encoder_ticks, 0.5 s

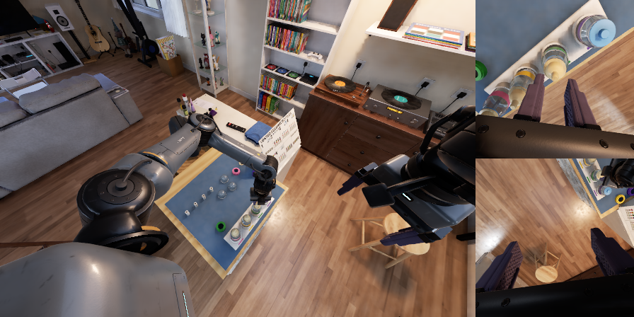R joints 150 -7 -130 86 -44 62 -172, 461 47 1424, 0 0 -100, 0 100 0, 94. L joints 60 52 -90 99 -69 -22 19, 410 289 952, 0 0 -100, 91 -40 0, 30. Torso joints 774. Base. Camera 191 66 1738, 25 53 -81, 91 -42 0
3754,1971,573,3023,1549,2759,86,94,2728,2642,1029,3175,1266,1802,2263,30,774,0,0,2048

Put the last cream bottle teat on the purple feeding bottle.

3754,1971,573,3023,1549,2759,86,94,2746,2650,1041,3198,1233,1813,2284,30,774,0,0,2048
